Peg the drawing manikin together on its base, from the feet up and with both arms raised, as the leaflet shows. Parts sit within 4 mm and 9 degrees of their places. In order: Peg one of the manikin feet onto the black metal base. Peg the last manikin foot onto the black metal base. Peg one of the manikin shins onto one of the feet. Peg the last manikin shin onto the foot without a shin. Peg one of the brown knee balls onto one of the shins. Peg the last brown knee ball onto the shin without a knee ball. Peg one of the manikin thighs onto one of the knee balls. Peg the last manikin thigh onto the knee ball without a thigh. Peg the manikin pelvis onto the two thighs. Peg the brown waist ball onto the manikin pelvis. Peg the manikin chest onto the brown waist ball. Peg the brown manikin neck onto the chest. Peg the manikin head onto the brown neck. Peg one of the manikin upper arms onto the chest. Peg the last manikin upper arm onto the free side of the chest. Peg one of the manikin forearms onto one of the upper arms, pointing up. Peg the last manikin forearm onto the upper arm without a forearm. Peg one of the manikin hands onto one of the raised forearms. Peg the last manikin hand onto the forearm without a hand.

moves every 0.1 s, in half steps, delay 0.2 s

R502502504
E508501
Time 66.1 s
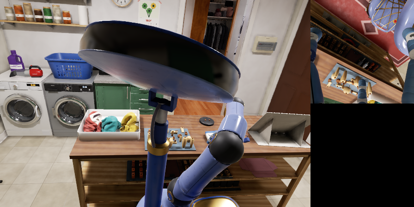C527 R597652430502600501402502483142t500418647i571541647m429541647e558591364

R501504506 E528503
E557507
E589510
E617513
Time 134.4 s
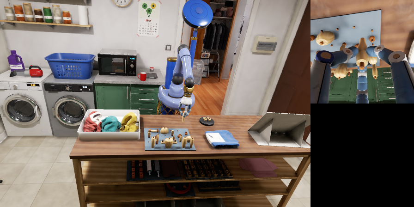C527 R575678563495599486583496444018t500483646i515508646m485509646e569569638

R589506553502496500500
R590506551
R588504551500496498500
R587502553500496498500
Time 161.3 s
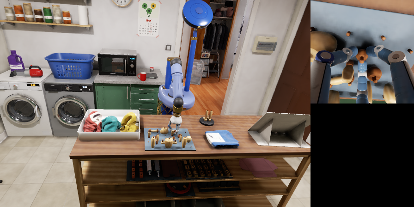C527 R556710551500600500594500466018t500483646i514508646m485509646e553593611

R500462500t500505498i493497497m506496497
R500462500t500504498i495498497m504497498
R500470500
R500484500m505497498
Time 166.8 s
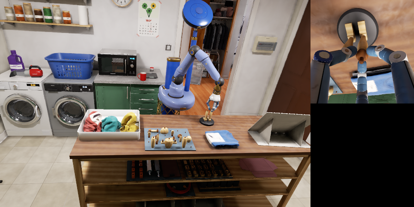C527 R640684602494600498577503436022t500480646i516509646m482510646e593570641

Rm499501501
Rt500499501m499501501
Rt500499501
hold
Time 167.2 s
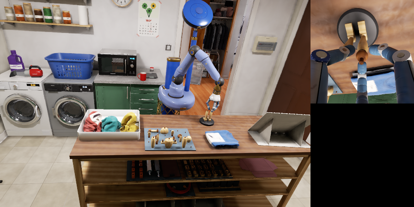C527 R640684602494600498577503436031t500476646i521512646m479512647e593570641

hold
R498484500
R498468500
R494454499
R489446494t500499500i501501501m499501500
R474456484500504500500
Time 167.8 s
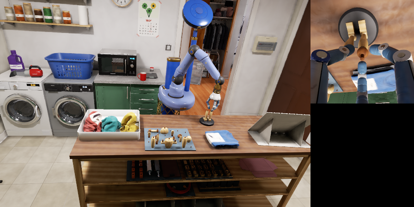C527 R640681602494600497577503436032t500476647i521512646m479512647e592569643

R459476474500506500500
R443494464500508500500
R429506458500510500500
R420512454500510498500
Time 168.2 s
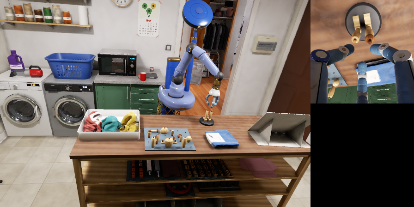C527 R634672599494600497576502435034t500475647i522512647m478513647e587566647

R416512452500510498500
R414512449500510500500
R414514451500510500500
R414512449500512500500
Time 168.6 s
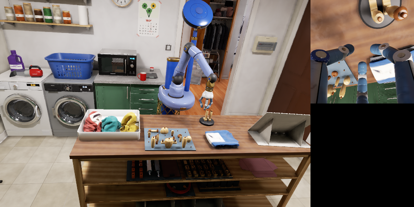C527 R617674589496600498570502429034t500475647i522513647m478513647e581566646

R413510447500512500500
R413510447498512500500
R410512449498512500500
R412514453500510500500
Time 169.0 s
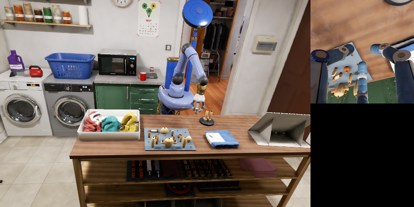C527 R598677578496600499564502423034t500475647i522513647m478513647e576568641

R414516453500510500500
R414516451498512500500
R414516451498512500500
R414518451500510500500
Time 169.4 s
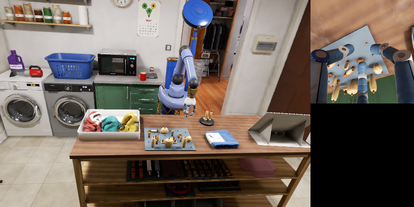C527 R578680567497600500557501418034t500475647i522513647m478513647e570571634

R415518448500510500500
R413518447498512498500
R412518451498512498500
R414518453498510500500
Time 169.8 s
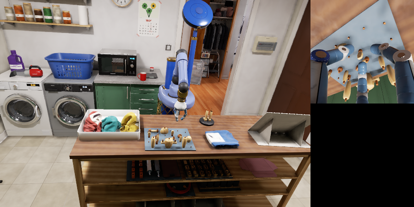C527 R559684556498600501550502414034t500475647i522513647m478513647e563578624

R416518452498510500500
R416518452500512500500
R418518452500512500500
R431514458498510500500
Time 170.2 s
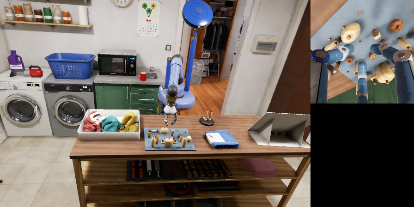C527 R539688545500600500543501410034t500475647i522513647m478513647e554587615

R444514466498506500500
R461520476498504502500
R474528484
R487528494
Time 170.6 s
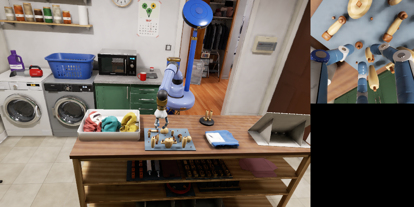C527 R523691536501600501536501407034t500475647i522513647m478513647e546600608

R494524499
R500514500
hold
hold
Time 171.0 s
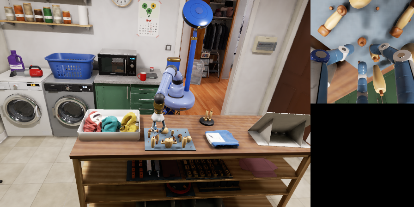C527 R520697534500600501535501406034t500475647i522513647m478513647e544605606

hold
R500514500
R498530502
R498546500
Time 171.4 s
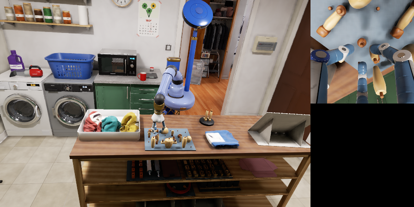C527 R520698534500600500535500406034t500475647i522513647m478513647e544605605

R500554498
R500544500
R500526502
R500512502
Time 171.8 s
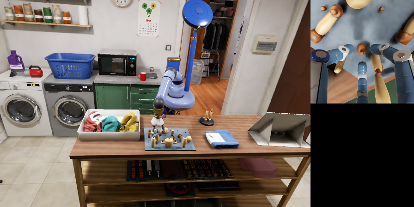C527 R520707534500600501535501406034t500475647i522513647m478513647e543610603

hold
hold
Rt500503500i497498500m503498500
Rt500506500i495497500m505497500
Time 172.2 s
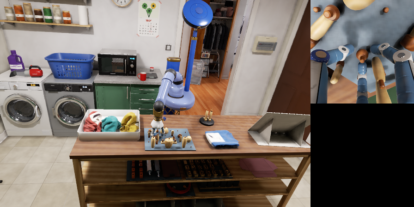C527 R520711534500600500535500406034t500475647i522513647m478513647e543612603

Ri495497500
Rt500506500i495497500m505497500
Rt500502499i497498499m502498499
Rt500505498i493496497m507496497
Rt500502499i498499499m502499499
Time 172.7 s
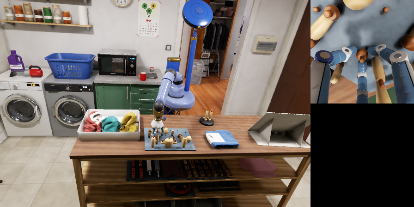C527 R520711534500600500535500406023t500481647i517510647m483510647e543612603

R500496500t500505499i494497498m506497498
R500492502t500508497i491495496m509495496
R498488502i490494495m510494495
R498482500
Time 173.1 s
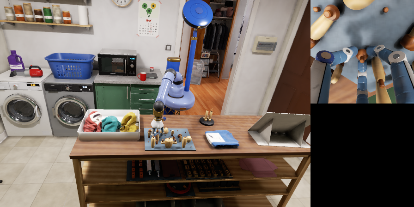C527 R520711534500600500535500406019t500483646i515509647m484509646e543612603

R500470500
R502462500
R502462500
R502470500
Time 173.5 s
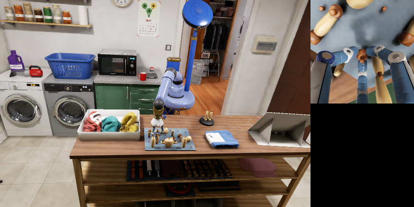C527 R519707534500600500535500406017t500483646i514508646m485509646e543609604

R502482500
hold
hold
hold
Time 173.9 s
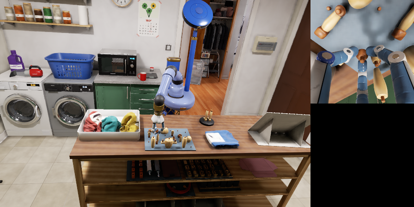C527 R520700534500600500535500406017t500483646i514508646m485509646e544606605

R500484500
R502468502
R511464510500502500500
R522464515500504500500
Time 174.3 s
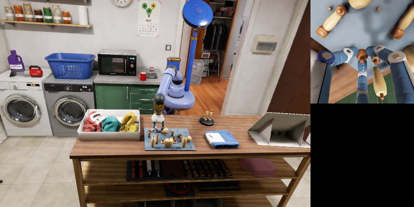C527 R520698534500600500535500406017t500483646i514508646m485509646e544605605

R541474526500508500500m508493496
R557484538500510500500
R574488547500512500500
R584486552502516498500
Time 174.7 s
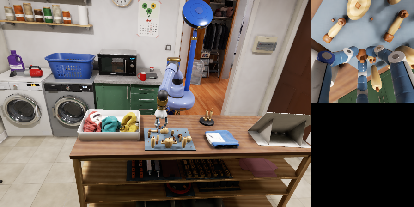C527 R527691538499600500531500405017t500483646i514508646m485509646e547597609

R591484553502518498500
R593482554500516500500
R593484554500516500500
R589486553502516500500
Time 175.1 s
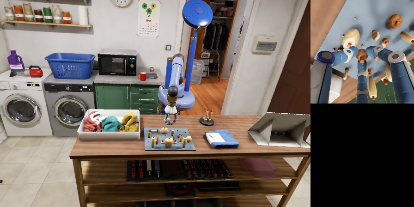C527 R546688550499600499519499402017t500483646i514508646m485508646e557584617

R589486553502516498500
R591484553500518498500
R593482556500518500500
R595480558502516500500
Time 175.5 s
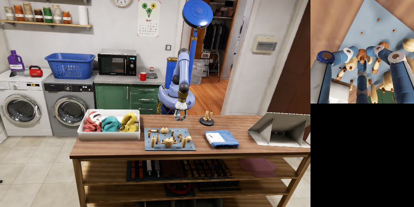C527 R566685562499600499506499400017t500483646i514508646m485508646e568575627

R591480555502516498500
R589482553500516498500
R587482555500516500500
R589484557500516500500i492495496m509495496
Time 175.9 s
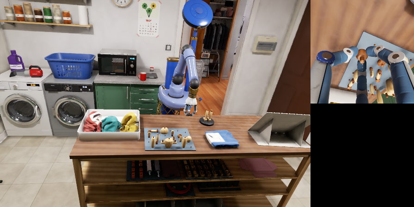C527 R587681574499600498493498400017t500483646i514508646m485508646e576569638

R591486557500516500500
R591486555500516498500
R591484555500518498500
R587486555500516500500
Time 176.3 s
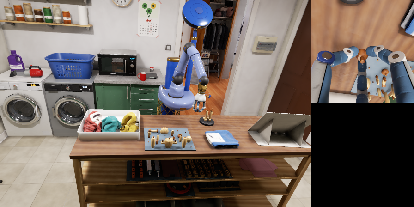C527 R607678587498600498481497402017t500483646i514508646m485508646e582566647

R574488547500514500500
R563490541502512498500
R546502529502508498500
R532514519500504498500
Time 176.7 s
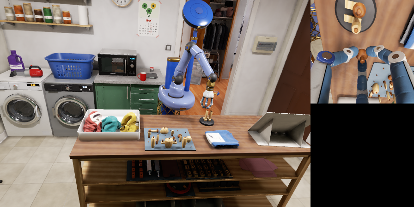C527 R625675598498600497469497405017t500483646i514508646m485508646e586565652

R517520508
R506522503
R500514500500500500500
hold
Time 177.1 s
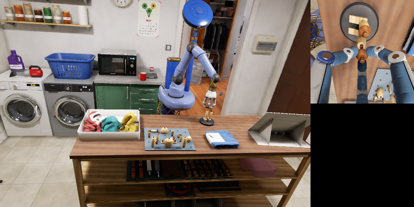C527 R631678602498600498466497406017t500483646i514508646m485508646e589566651

hold
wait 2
R500504502
R500510502
R498510500
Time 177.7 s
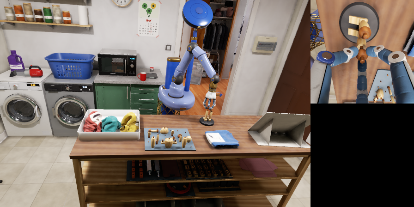C527 R631679601498600498466497406017t500483646i514508646m485508646e590566651

R498508500
R500510500
R500510500
R500506500
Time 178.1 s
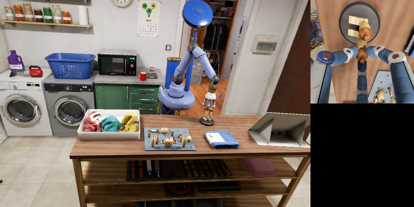C527 R631681602498600498466497406017t500483646i514508646m485508646e591566650

hold
hold
R500506500
R500512500t500506497i494496497m507496496
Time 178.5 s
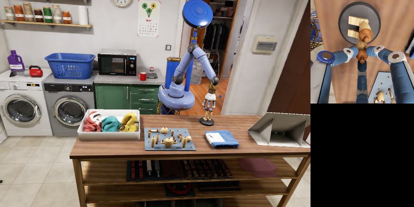C527 R631683602498600498466497406017t500483646i514508646m485508646e591567649

Rt500502499i498499499m502499499
R500502500t500499500i501500500m499500500
Rt500499500i501501500m499500500
Rt500498500i501501500m498501500
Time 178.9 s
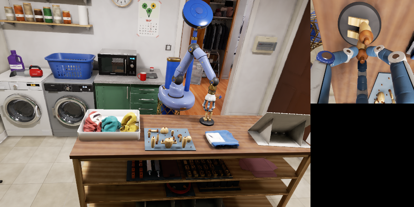C527 R631684602498600498466497406018t500483646i514508646m485509646e592567648

Rt500498500i502501500m498501500
R500500500t500494500i505503500m495503500
hold
Ri504502500m497502500
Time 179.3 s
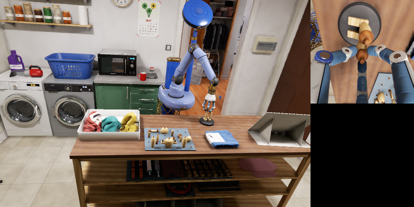C527 R631684602498600498466497406023t500480646i516510647m483510646e592567648

hold
hold
hold
R500482500
R500464498
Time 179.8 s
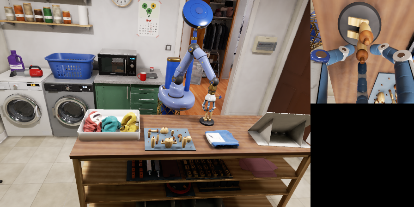C527 R631684602498600498466497406032t500476646i521512647m479512646e592567648

R495450495
R487444490t500497500i503502500m497502500
R471458478500504500500t500494500i505503500m495503500
R454478465498508502500i505503500m495503500
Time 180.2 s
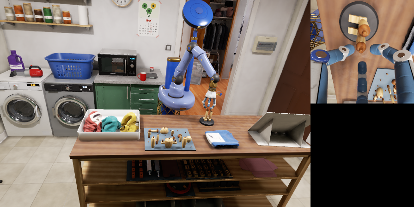C527 R631676601498600497466497406033t500476646i521512647m479512647e589566651

R440494453496512501500
R431504446496514501500
R424510439496514501500
R420510434494514501500
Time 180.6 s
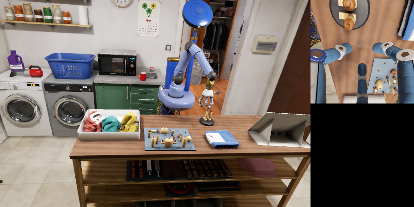C527 R620672592498600496460495409044t500470646i526515647m474515647e585564653

R418508434494514501500
R418506434494514501500
R416506436494514501500
R414506435494514501500
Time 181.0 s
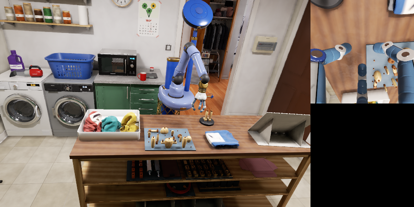C527 R602674578497600493450492414045t500470646i526515647m474515647e582566647

R416506436494514501500
R416506434494514501500
R417506432492514499500
R413506431492514499500
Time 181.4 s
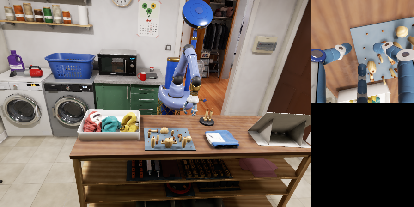C527 R583675563496599489441489420045t500470646i526515647m474515647e579568639

R414506433494514501500e470526455
R418506434494514501500
R418506434492514499500
R416506436492514499500
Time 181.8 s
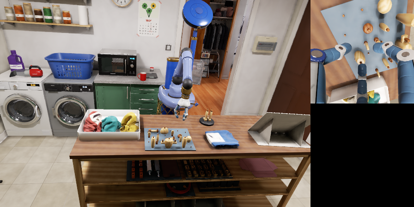C527 R564676548495599486433486427045t500470646i526515647m474515647e574574629

R414508433492514499500
R415510429492516499500
R417508432492514499500
R417506432492514499500
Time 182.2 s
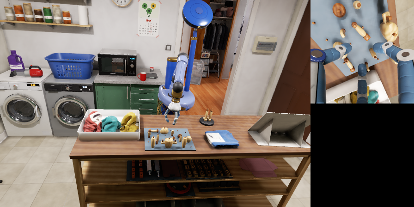C527 R545678533494598482425484436045t500470646i526515647m474515647e566582618

R417504432492514499500
R421506432492514499500
R431504442492512499500
R442506453494510499500
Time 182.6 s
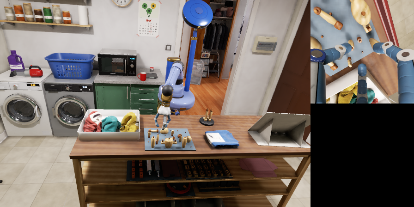C527 R526680518493597479418482446045t500470646i526515647m474515647e557596607

R458514468496506501500
R475526478
R488528488498502500500
R497526495
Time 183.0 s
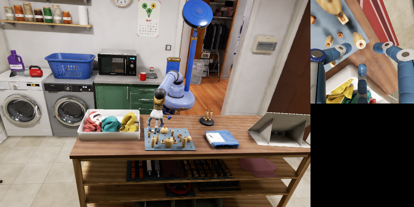C527 R514682509492597477415481451045t500470646i526515647m474515647e548613600

R502514498
hold
hold
R500500500
